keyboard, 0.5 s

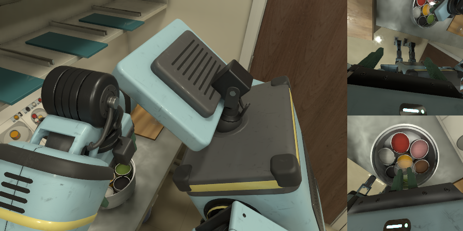R -201 610 502, 0 100 0, -61 0 79, 13. L -94 376 290, 6 98 20, 32 -21 92, 110. Base. Camera 1582, 2 63 78, 100 -4 0

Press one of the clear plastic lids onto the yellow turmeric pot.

R> a2 f36 s2 x7
